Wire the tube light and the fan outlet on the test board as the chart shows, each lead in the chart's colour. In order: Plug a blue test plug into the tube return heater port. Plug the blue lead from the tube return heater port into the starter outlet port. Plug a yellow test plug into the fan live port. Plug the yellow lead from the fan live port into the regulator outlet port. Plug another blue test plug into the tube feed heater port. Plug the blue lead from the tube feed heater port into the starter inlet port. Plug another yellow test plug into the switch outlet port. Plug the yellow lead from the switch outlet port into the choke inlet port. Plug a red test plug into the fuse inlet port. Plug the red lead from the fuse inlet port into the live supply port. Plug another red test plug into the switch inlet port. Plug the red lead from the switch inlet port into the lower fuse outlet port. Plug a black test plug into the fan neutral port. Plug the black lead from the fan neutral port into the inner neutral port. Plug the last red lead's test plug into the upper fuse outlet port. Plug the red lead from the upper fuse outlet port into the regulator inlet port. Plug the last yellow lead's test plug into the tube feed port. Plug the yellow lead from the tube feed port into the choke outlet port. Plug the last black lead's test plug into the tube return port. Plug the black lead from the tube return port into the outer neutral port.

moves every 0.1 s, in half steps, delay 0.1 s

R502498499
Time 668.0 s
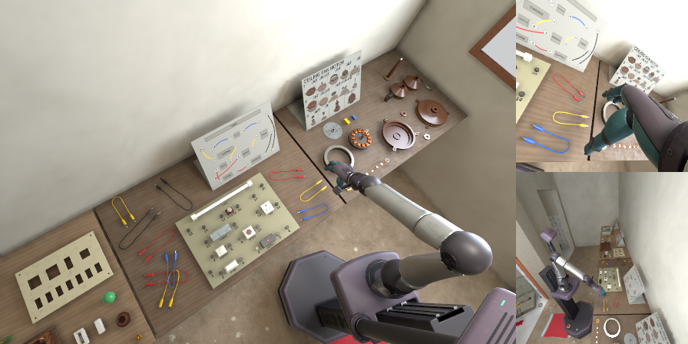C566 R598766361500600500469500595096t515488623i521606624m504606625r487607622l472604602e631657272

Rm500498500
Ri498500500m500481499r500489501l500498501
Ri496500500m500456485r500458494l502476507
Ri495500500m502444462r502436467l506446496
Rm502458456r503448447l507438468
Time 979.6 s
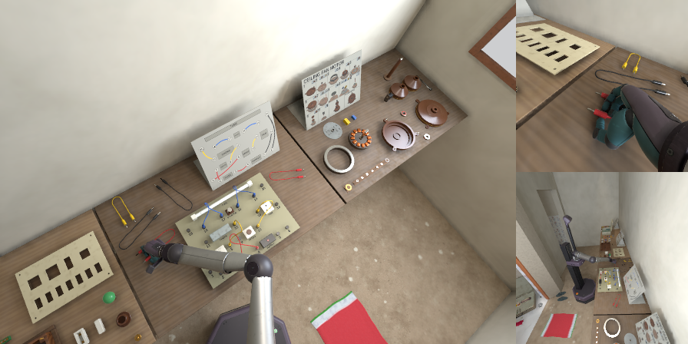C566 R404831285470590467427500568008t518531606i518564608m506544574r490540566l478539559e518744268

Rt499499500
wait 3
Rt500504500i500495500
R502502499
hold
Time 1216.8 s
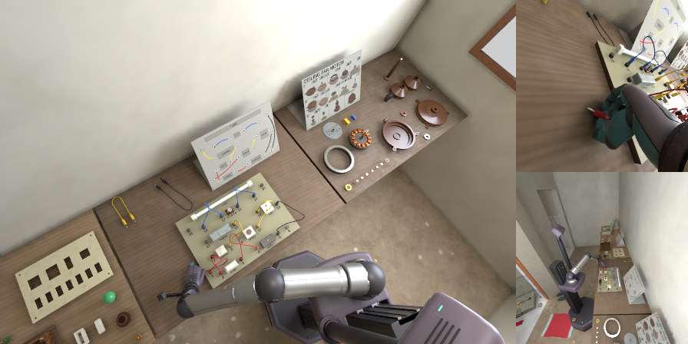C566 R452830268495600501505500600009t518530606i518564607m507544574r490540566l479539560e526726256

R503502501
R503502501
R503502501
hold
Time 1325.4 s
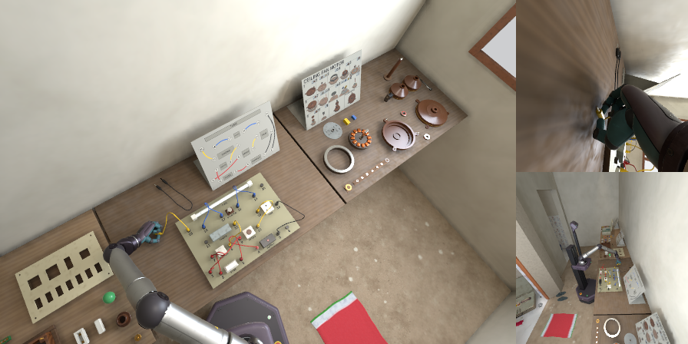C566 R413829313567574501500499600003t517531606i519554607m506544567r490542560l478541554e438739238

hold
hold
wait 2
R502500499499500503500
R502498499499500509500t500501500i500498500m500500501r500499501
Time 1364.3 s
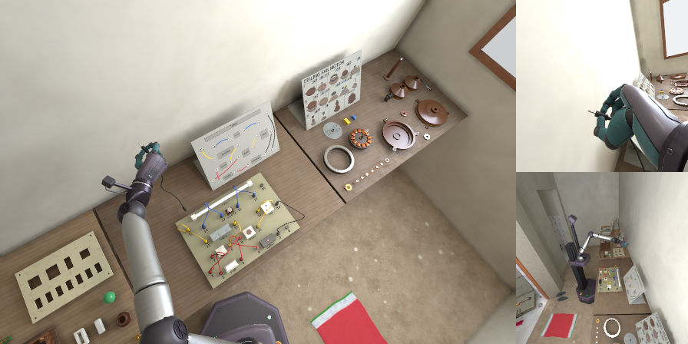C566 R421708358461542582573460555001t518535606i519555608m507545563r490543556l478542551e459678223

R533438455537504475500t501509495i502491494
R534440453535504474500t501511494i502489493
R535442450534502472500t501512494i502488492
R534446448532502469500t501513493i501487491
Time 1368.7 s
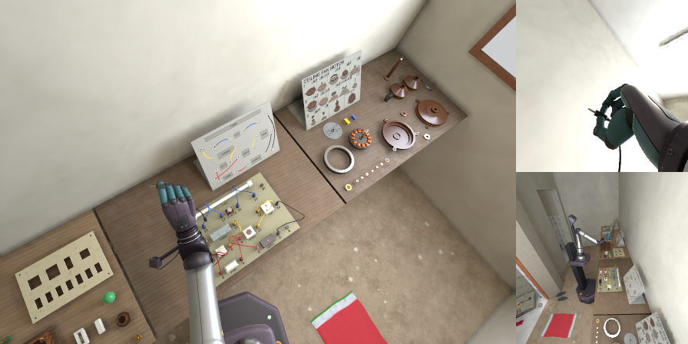C566 R447674316457505590501400506001t519535607i519555608m507545563r490543556l478542551e492658195

hold
hold
hold
hold
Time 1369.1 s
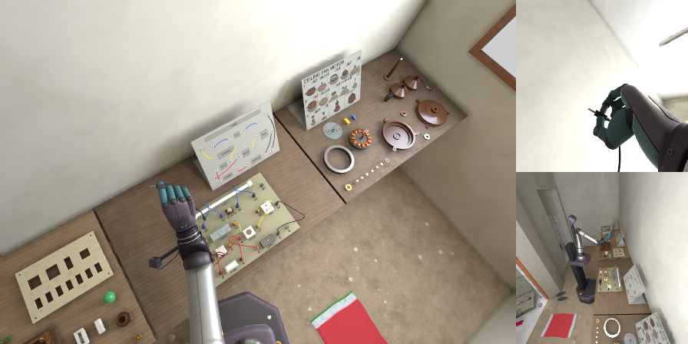C566 R447674316457505590501400506001t519535607i519555608m507545563r490543556l478542551e492658195

hold
hold
hold
hold
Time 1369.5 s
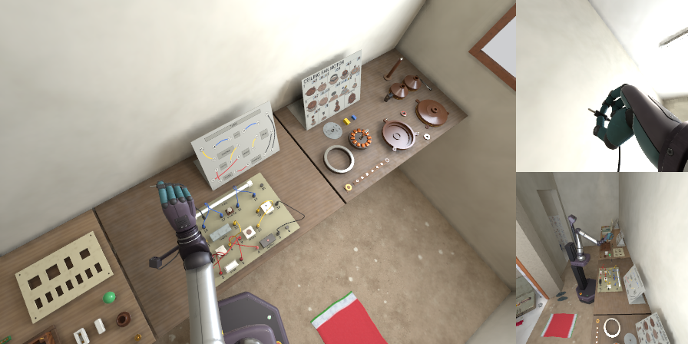C566 R447674316457505590501400506001t519535607i519555608m507545563r490543556l478542551e492658195

hold
hold
hold
hold
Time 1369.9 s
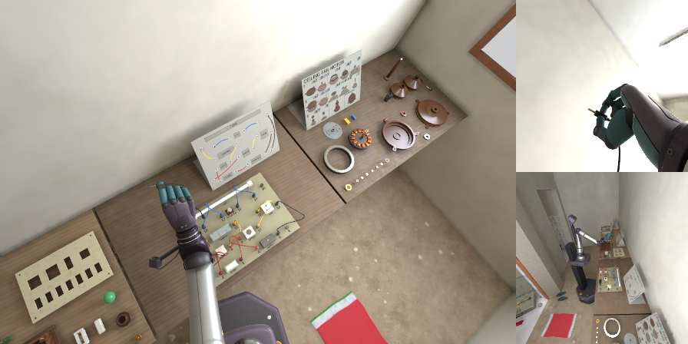C566 R447674316457505590501400506001t519535607i519555608m507545563r490543556l478542551e492658195

hold
hold
hold
hold
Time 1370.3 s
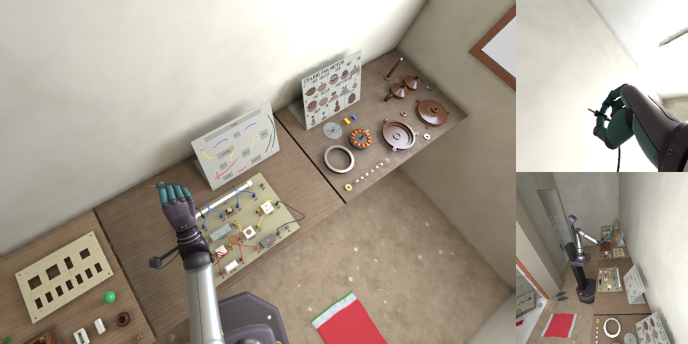C566 R447674316457505590501400506001t519535607i519555608m507545563r490543556l478542551e492658195

hold
hold
hold
hold
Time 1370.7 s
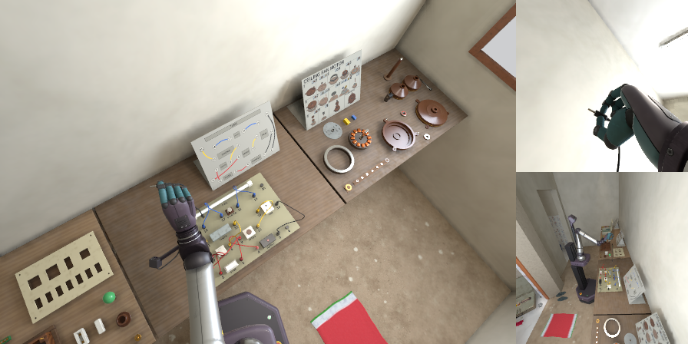C566 R447674316457505590501400506001t519535607i519555608m507545563r490543556l478542551e492658195

hold
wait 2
B501498500
B502493500
B503486500
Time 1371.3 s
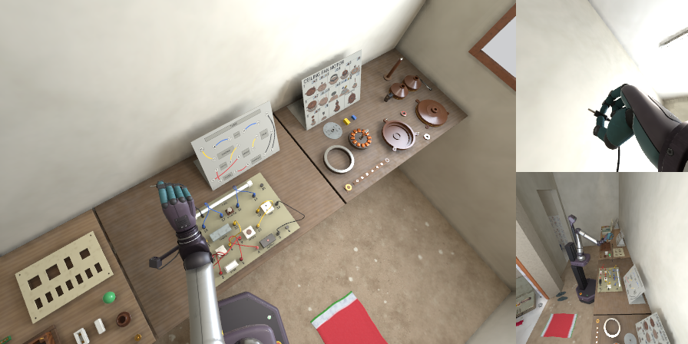C566 R447674317457505590501400506001t519535607i519555608m507545563r490543556l478542551e492658196

B505478500
B507472500
B509466500
B510460500
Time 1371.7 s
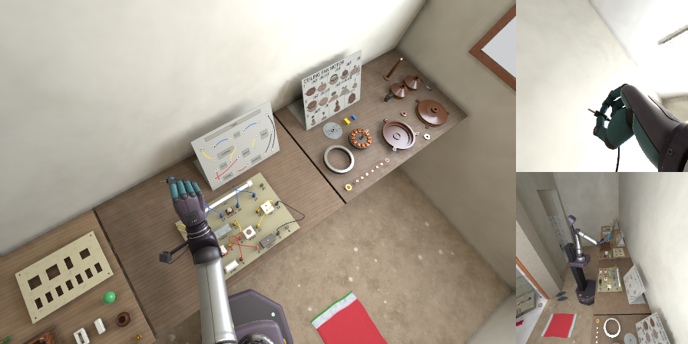C566 R455674321457505590501400506001t519535607i519555608m507545563r490543556l478542551e499658200

B512454500
B513449500
B514445500
B515440500
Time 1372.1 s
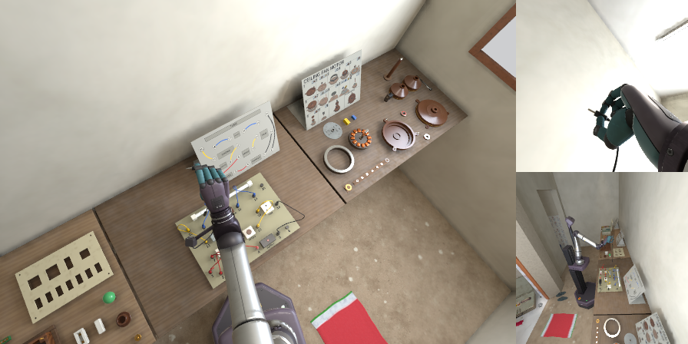C566 R471674332457505590501400506001t519535607i519555608m507545563r490543556l478542551e515658210

B516437500
B516434501
B517431501
B518429500
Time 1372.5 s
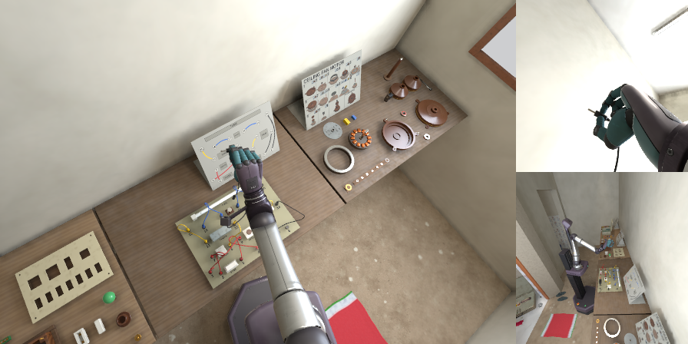C566 R497674348457505590501400506001t519534607i519555608m507545563r490543556l478542551e545658229

B518428500
B518428500
B518428500
B518429500
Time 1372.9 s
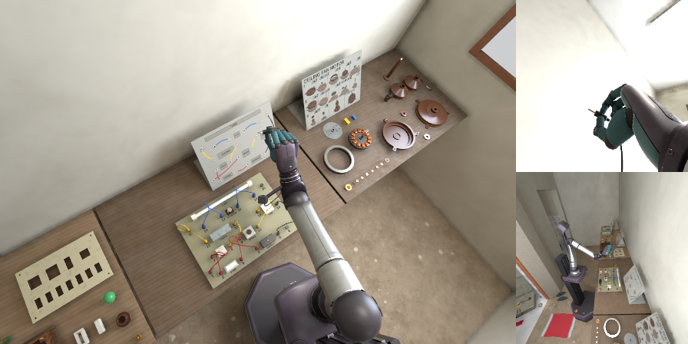C566 R524674366457505590501400506001t519534607i519555608m507545563r490543556l478542551e571658246

B518430500
Rt500506496 B517433500
B516436500
B515439500
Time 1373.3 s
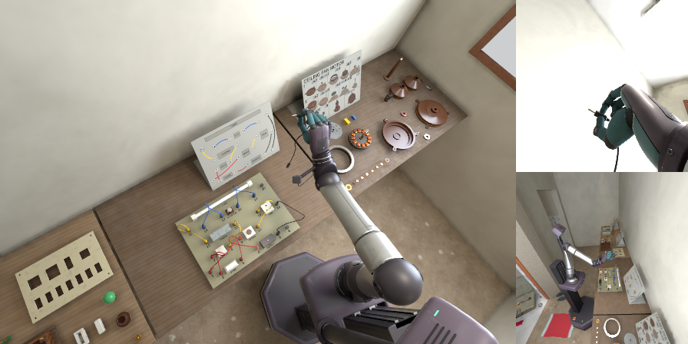C566 R546674380457505590501400506001t519534607i519555608m507545563r490543556l478542551e590658259

B515442500
B513447500
B512452500
B511458500
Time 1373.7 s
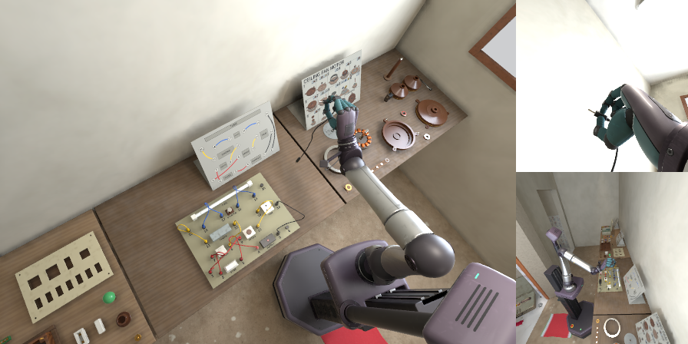C566 R568674394457505590501400506001t519534606i519555608m507545563r490543556l478542551e612658272

B509463501
B507469501
B506476500
B505483500
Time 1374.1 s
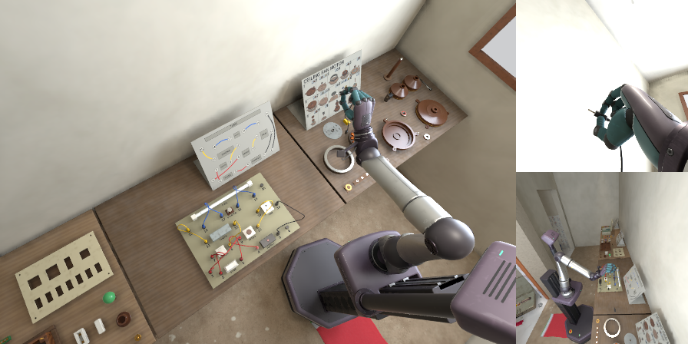C566 R583674404457505590501400506001t519534606i519555608m507545563r490543556l478542551e628658283

B503490500
hold
hold
hold
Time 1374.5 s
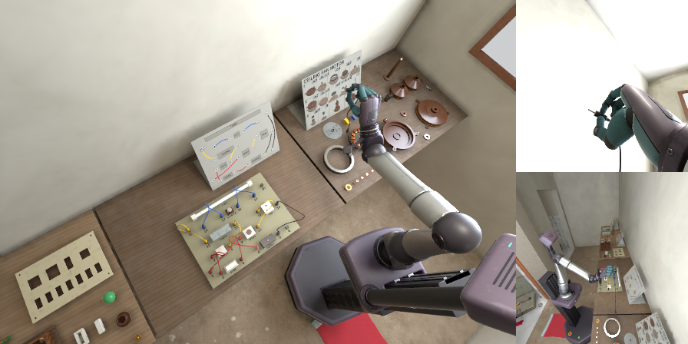C566 R586674406457505590501400506001t519534606i519555608m507545563r490543556l478542551e630658284

hold
hold
hold
hold
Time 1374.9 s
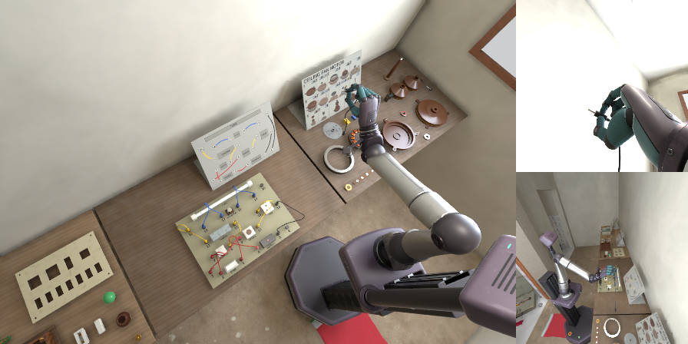C566 R585674406457505590501400506001t519534606i519555608m507545563r490543556l478542551e630658284

hold
hold
hold
hold
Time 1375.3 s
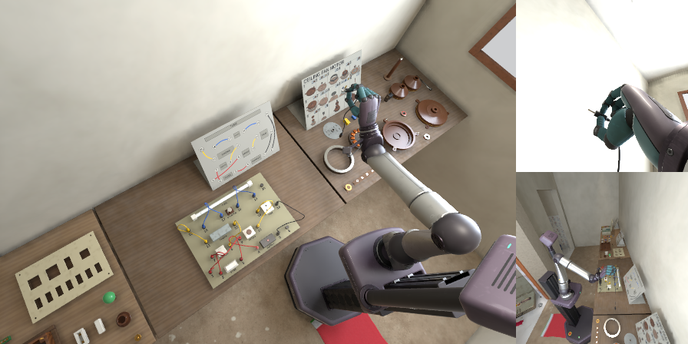C566 R585674406457505590501400506001t519534606i519555608m507545563r490543556l478542551e630658284

hold
hold
hold
hold
